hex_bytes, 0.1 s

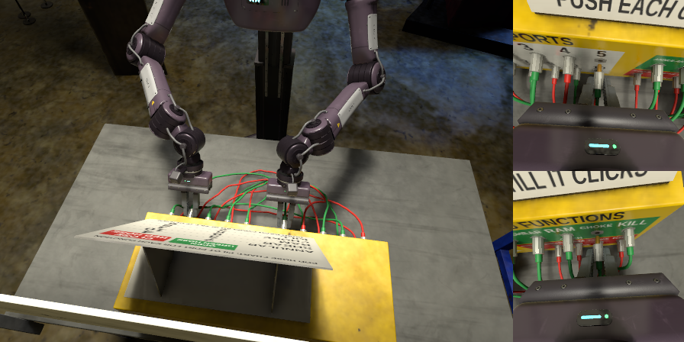R -198 816 394, -8 83 -55, -99 0 14, 16. L 65 817 360, -8 83 -56, -99 0 14, 16. Base. Camera 956, -1 84 54, 100 1 0

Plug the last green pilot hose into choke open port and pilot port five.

83F7FF822800800800FF583A800823800800800FFF800800800
